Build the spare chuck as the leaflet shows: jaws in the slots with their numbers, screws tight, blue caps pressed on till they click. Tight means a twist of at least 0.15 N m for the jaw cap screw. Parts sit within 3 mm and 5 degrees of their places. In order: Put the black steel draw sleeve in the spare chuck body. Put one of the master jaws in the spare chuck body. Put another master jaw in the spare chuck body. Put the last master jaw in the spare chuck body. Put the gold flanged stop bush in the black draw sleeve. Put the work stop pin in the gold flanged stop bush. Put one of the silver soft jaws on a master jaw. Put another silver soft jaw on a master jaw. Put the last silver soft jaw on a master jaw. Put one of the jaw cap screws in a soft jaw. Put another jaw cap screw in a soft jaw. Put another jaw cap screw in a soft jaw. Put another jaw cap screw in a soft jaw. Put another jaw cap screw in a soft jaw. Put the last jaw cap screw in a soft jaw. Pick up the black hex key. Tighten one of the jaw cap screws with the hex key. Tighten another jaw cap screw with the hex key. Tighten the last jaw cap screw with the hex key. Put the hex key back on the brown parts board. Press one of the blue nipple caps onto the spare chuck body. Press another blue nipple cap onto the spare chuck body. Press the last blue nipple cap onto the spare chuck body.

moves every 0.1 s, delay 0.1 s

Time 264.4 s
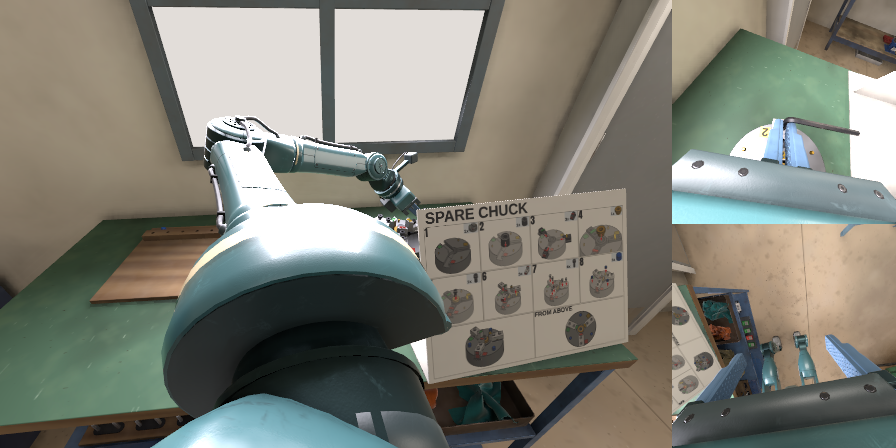C534 R615543228500600500517500401110e591521165 L560598403568570520528500404006e463535354 E580534

L499503500500503501500
L499504500499514500500
L500505500499508500500
L500506500500496501500
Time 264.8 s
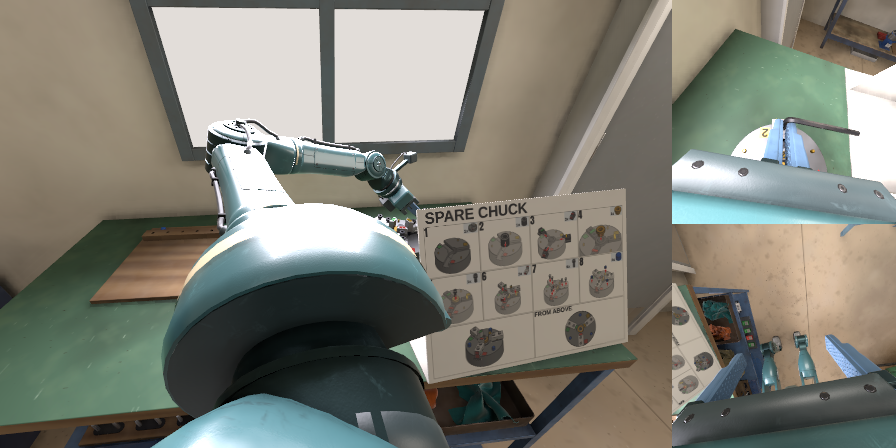C534 R615543228500600500517500401110e591521165 L560598403570570514520499402006e463537354 E580534

hold
hold
L500506500499500501500
hold
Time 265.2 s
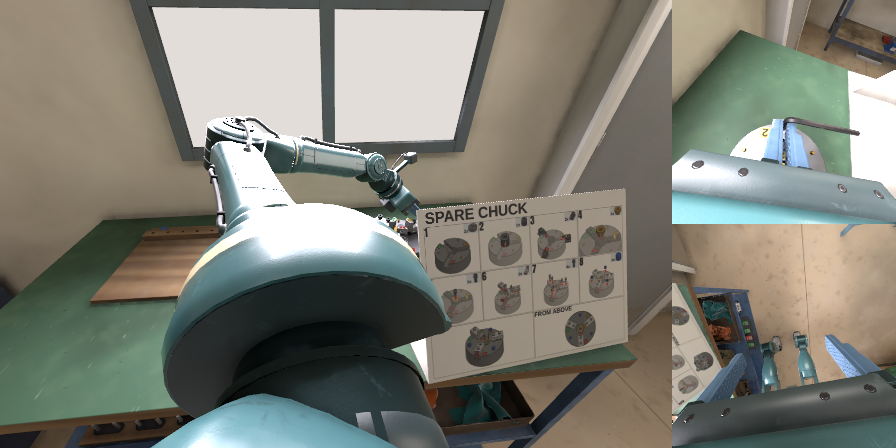C534 R615543228500600500517500401110e591521166 L560598403570570518525500403006e463536354 E580534

L500505500
L500500500
L500496500
L500492500
L499492499
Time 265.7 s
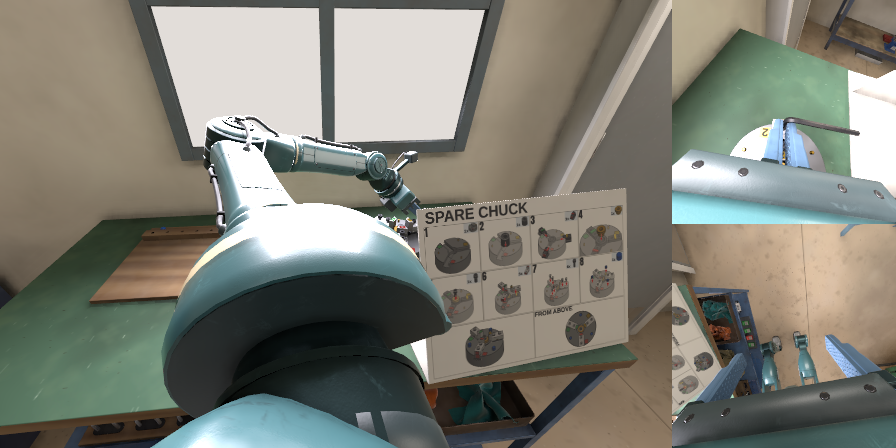C534 R615543228500600500517500401110e591521165 L560597403569571517525500403006e462535353 E580534

L500495499
hold
hold
hold
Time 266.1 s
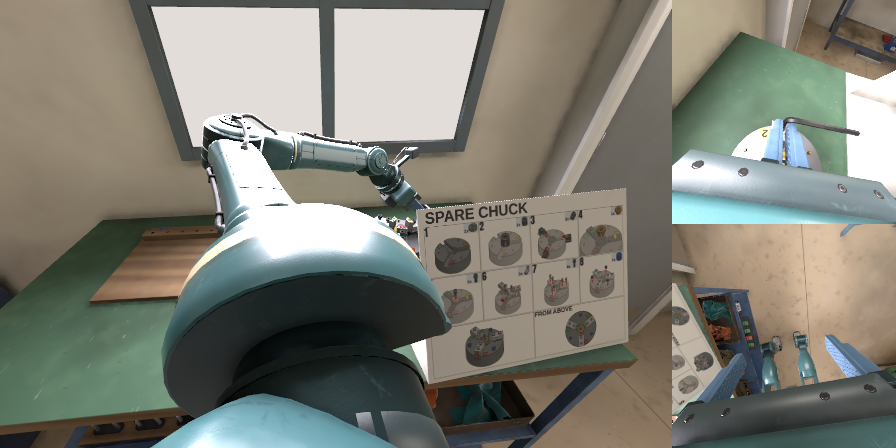C534 R615543228500600500517500401110e591521165 L560595403569571517525500403006e462535353 E580534

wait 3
L500503500
L500506501
L500506501
L500504500
L500503500
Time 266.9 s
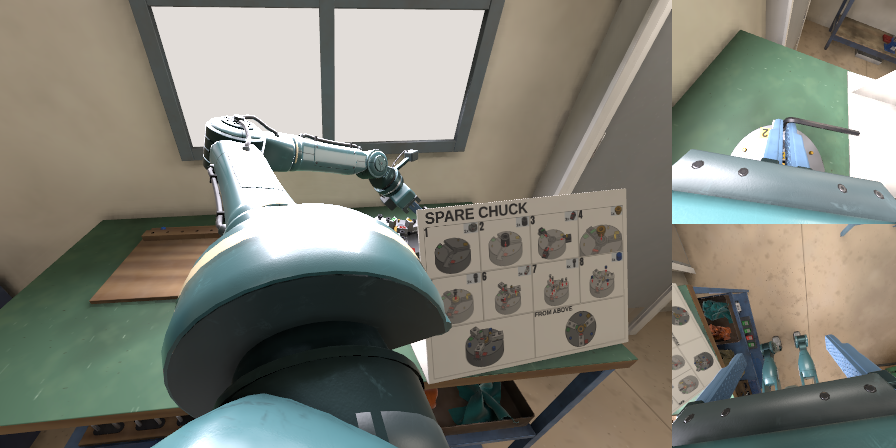C534 R615543228500600500517500401110e591521165 L560597403569571517525500403006e462535354 E580534

L500503500
L500504500
L500505500
hold
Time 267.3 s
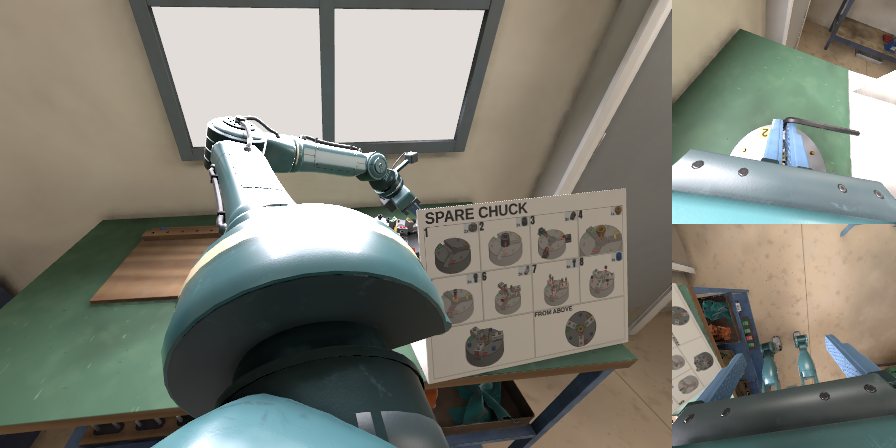C534 R615543228500600500517500401110e591521165 L560598403569570517525500403006e463536354 E580534

hold
L499503500
hold
hold
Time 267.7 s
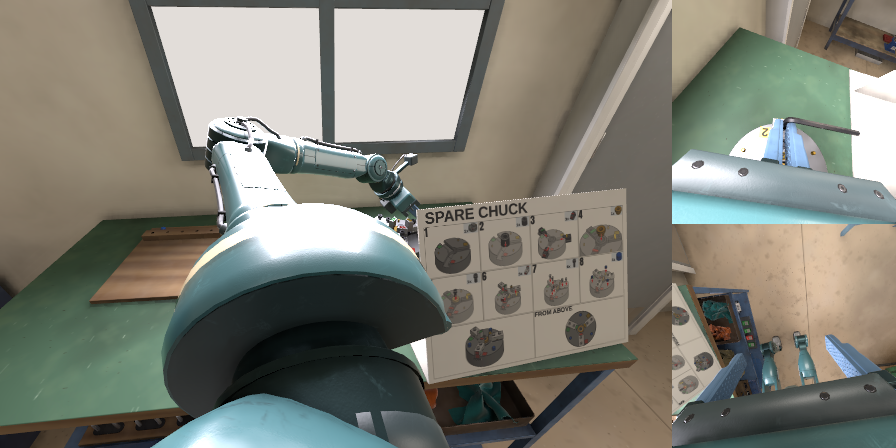C534 R615543228500600500517500401110e591521165 L560599403569570517524500403006e463536354 E580534

L499501500500500501514
L499501500500500501507
hold
hold
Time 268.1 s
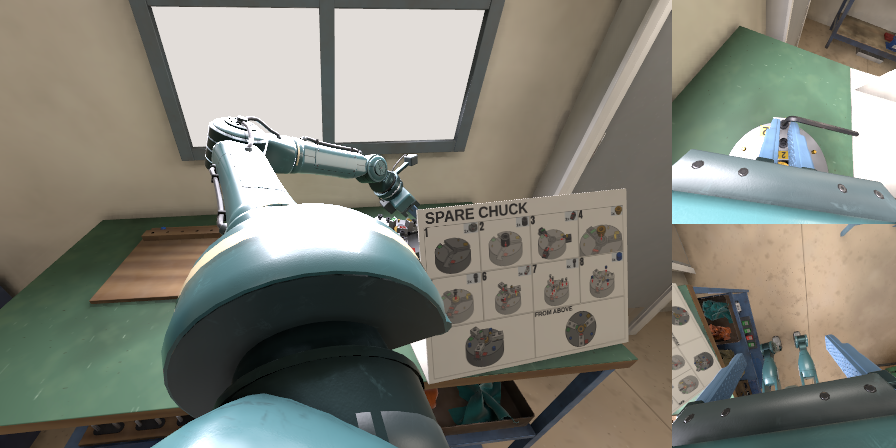C534 R615543228500600500517500401110e591521165 L560599403568571517524500403013e463536354 E580534

L500498499
L496493498
L492486498500501500500
L496475498499507503500
L503468498499514508500
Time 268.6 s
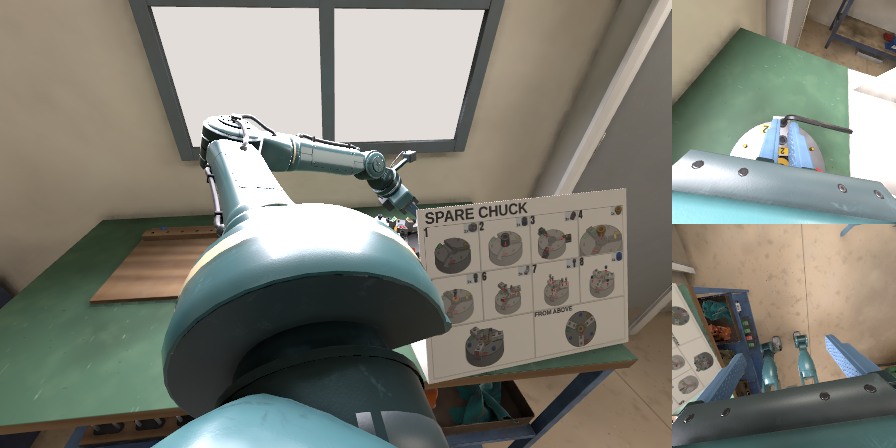C534 R615543228500600500517500401110e591521165 L558595402568571516523500403013e461535353 E580534

L510480497500526515500
L514497497501537521500
L516505498504541523500
L515507500507542523500
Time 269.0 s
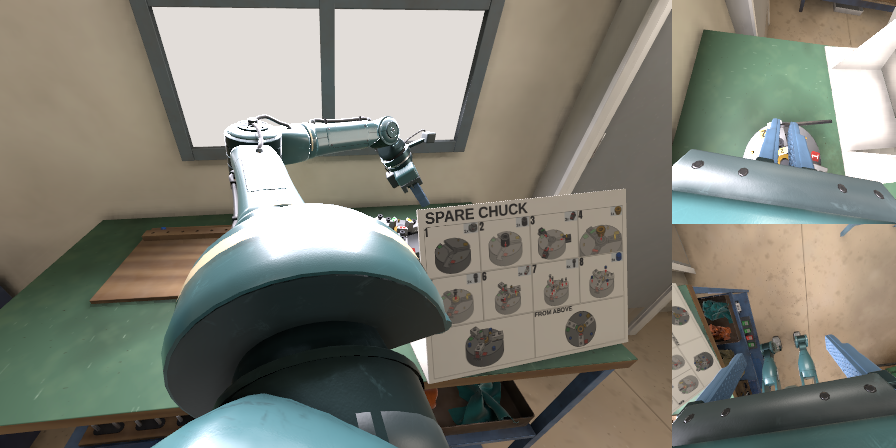C534 R615543228500600500517500401110e591521165 L562588401550586490479501402013e480541360 E580534

L514506502511542522500
L514506503515541520500
L515508505517540517500
L515510506518537514500
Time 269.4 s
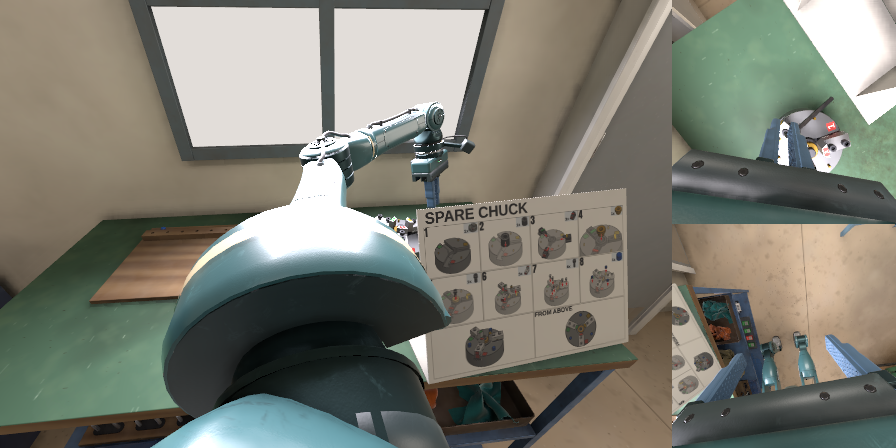C534 R615543228500600500517500401110e591521165 L568590402513598487425501434013e506547361 E580534

L510514504513524508500
L504516502506510503500
L501511502
L501504501
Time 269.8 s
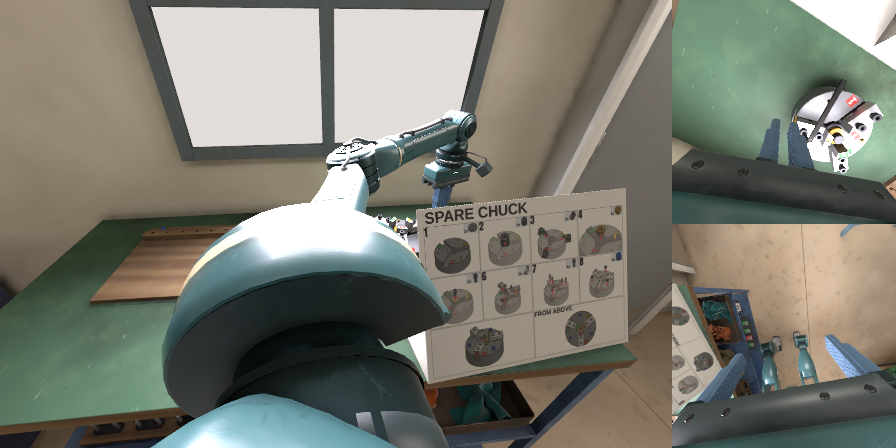C534 R615543228500600500517500401110e591521165 L572596404500600500409500459013e510549361 E580534

hold
hold
L490500482
L479500466
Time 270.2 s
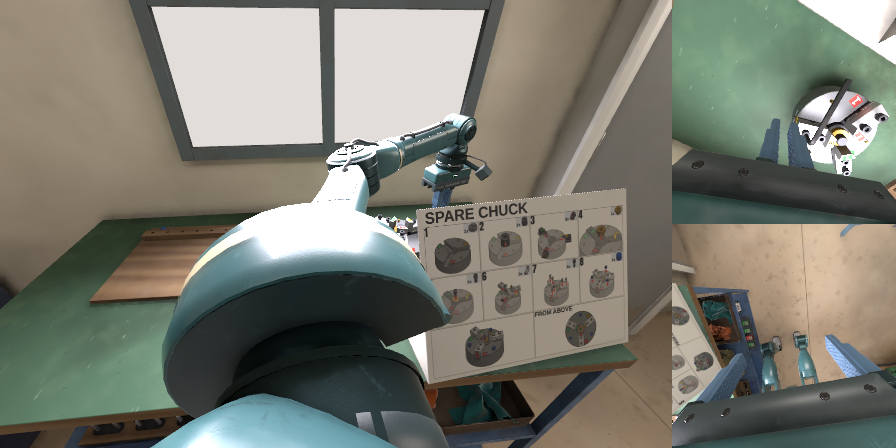C534 R615543228500600500517500401110e590521165 L570597401500600500409500459013e506548361 E580534

L464500473
L457500492
L461501516
L473501534
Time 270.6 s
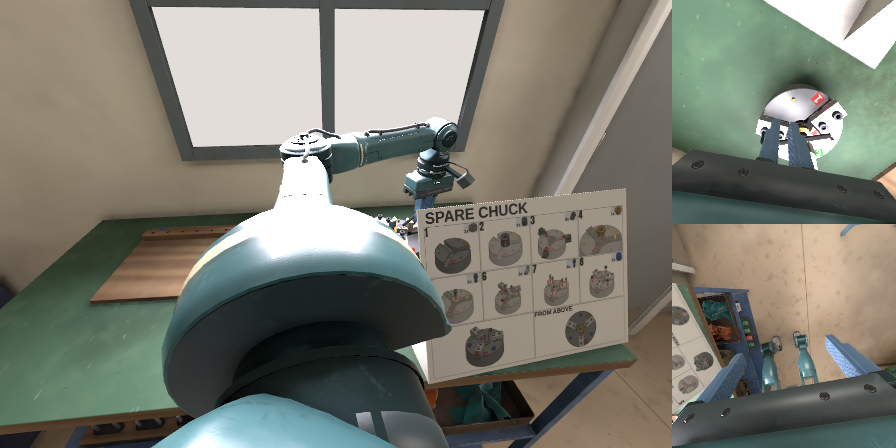C534 R615543228500600500517500401110e591521165 L554597397501600500409501459013e487543362 E580534

L496500543
L517500541e548512502
L535501524e557509499
L544500504e551504495
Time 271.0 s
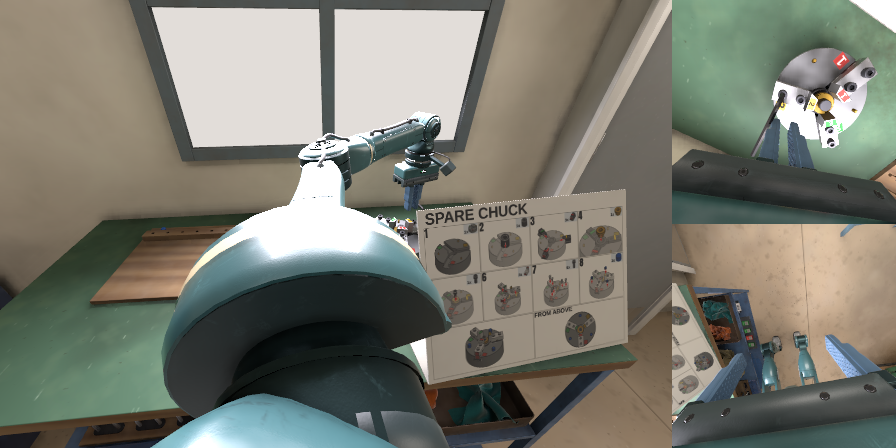C534 R615544228500600500517500401110e591521165 L559597413501600498409500459013e504547362 E580534

L540499481
L527500465
L503500459
L482500461
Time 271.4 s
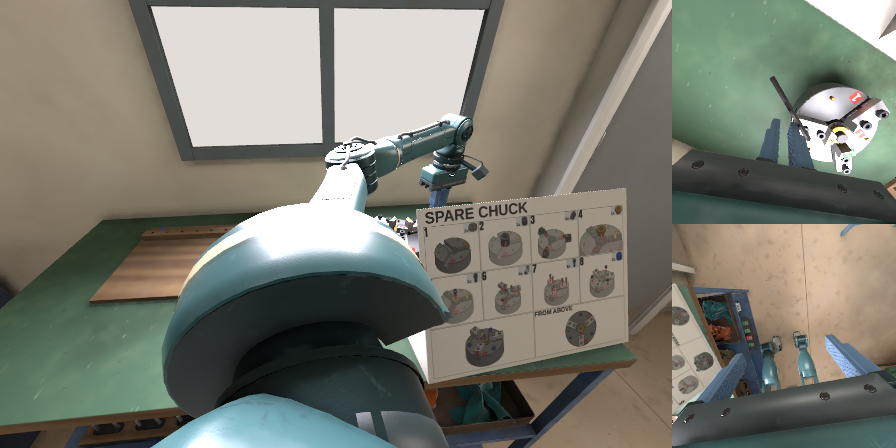C534 R615543228500600500517500401110e591521165 L570597400500600500409500459013e505548362 E580534

L464500476
L456500495
L462500519
L476500536
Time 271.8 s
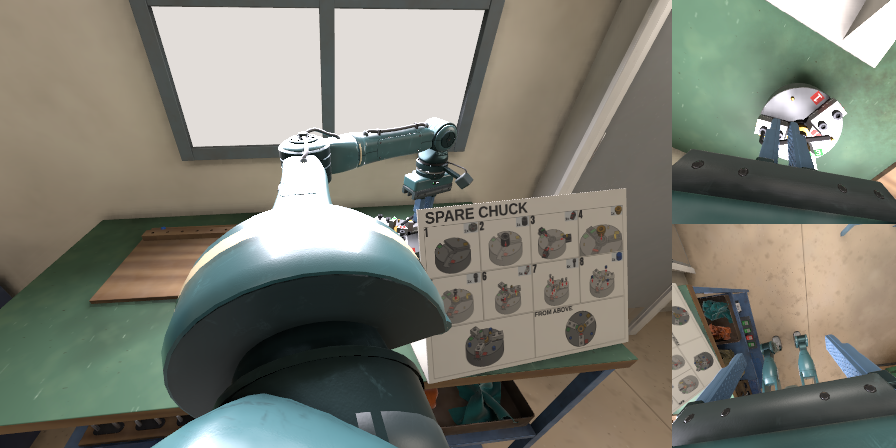C534 R615543228500600500517500401110e591521165 L554597398501600500409501459013e488543362 E580534

L498501543
L520501539
L537501521
L544500501
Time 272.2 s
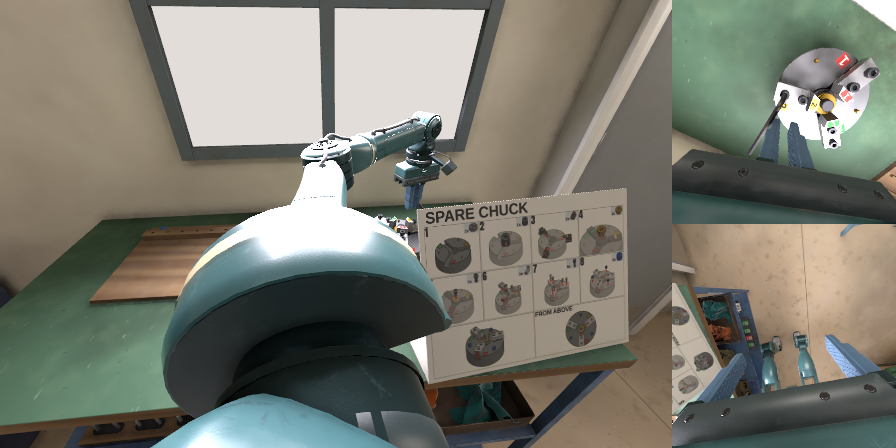C534 R615543228500600500517500401110e591521165 L560597412500600499409500459013e505548361 E580534

L538499480e521500497
L524499463
L500500458
L479500462
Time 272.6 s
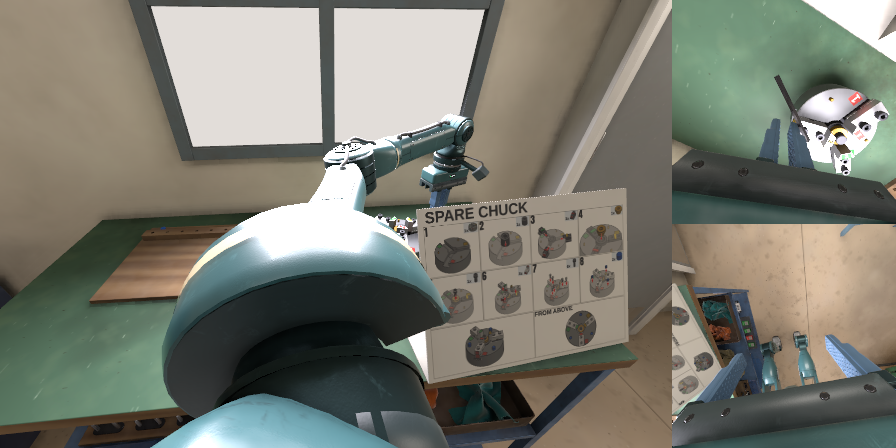C534 R615543228500600500517500401110e591521165 L568597398500600500409500459013e504548362 E580534

L463500479
L456500498
L463501521
L478500538
